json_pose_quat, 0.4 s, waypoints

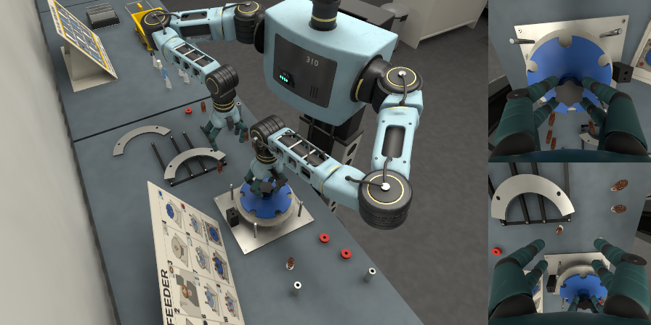R 281 -134 1002, 0 0 -100, -94 34 -1, 69, tips 18 -43 131, 19 43 131, -19 43 131, -19 -43 131. L 307 61 964, 0 0 -100, 93 -37 0, 32, tips 18 24 131, 19 -24 132, -19 -24 131, -19 24 131. Base. Camera 749 446 1753, -45 -48 -76, -72 70 -2
{"right": {"position": [0.281, -0.134, 1.002], "rotation": [0.001, -0.574, 0.819, -0.003], "gripper": 0.069, "thumb": [0.018, -0.043, 0.131], "index": [0.019, 0.043, 0.131], "middle": [-0.019, 0.043, 0.131], "ring": [-0.019, -0.043, 0.131]}, "left": {"position": [0.307, 0.061, 0.964], "rotation": [0.002, -0.828, -0.560, -0.001], "gripper": 0.032, "thumb": [0.018, 0.024, 0.131], "index": [0.019, -0.024, 0.132], "middle": [-0.019, -0.024, 0.131], "ring": [-0.019, 0.024, 0.131]}, "base": [0.000, 0.000, 0.000]}

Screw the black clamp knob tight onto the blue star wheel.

{"right": {"gripper": 0.070, "middle": [-0.019, 0.044, 0.131], "ring": [-0.019, -0.044, 0.131]}, "left": {"position": [0.306, 0.060, 0.963], "rotation": [0.003, -0.622, -0.783, 0.001], "thumb": [0.019, 0.023, 0.131], "index": [0.019, -0.024, 0.131]}}
